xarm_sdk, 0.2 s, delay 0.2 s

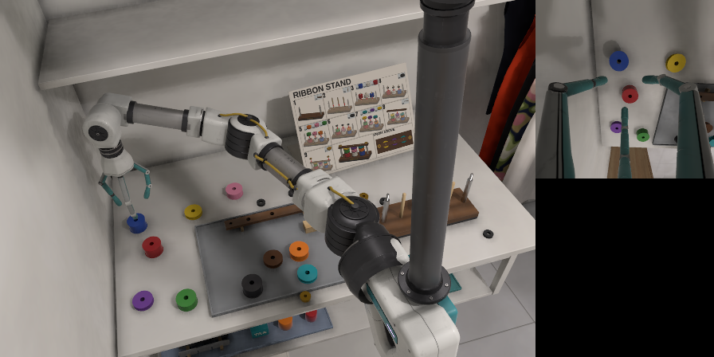R 528 -651 144, 0 1 -100, -86 50 0, 76, tips 0 -44 199, 39 22 199, -38 22 200. Base. Camera 382 375 1133, -18 -69 -70, -95 31 -7
arm.set_servo_cartesian([528.5, -650.7, 143.5, 179.7, 0.3, -120.3])
arm.set_gripper_position(368)
arm.move_thumb(0.0, -43.9, 199.5)
arm.move_index(38.7, 22.0, 199.3)
arm.move_middle(-38.4, 22.1, 199.7)
base.move(0.0, 0.0, 0.0)

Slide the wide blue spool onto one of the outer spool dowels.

arm.set_servo_cartesian([542.1, -692.9, 88.5, 180.0, -0.1, -134.4])
arm.set_gripper_position(370)
arm.move_thumb(0.0, -44.7, 200.1)
arm.move_index(38.9, 21.8, 199.9)
arm.move_middle(-38.7, 22.4, 199.7)
